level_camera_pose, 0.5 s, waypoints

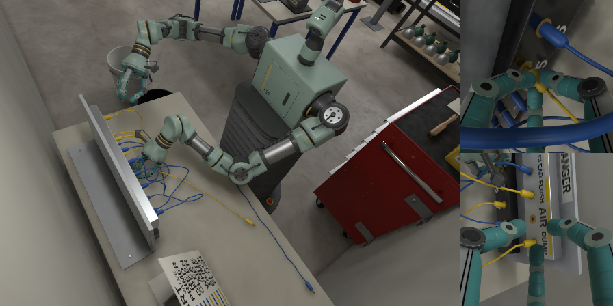R -217 739 668, -20 54 -82, -90 -43 -6, 26, tips 0 -21 146, 18 11 147, -18 11 147. L -160 932 477, -53 70 -47, -15 47 87, 9, tips 0 13 147, 8 -4 145, -12 -9 147. Base. Camera 1018, 17 83 54, 98 -20 0
R446685417480554418410457494026t500500500i500500500m500500500 L460733369447570453485547587009t500500500i500500500m500500500 B500500500

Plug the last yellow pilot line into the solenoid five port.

R446685417480554418410457494027i501500500m500500499 L459733369447570453485547587030t500510500i511493502m493498500
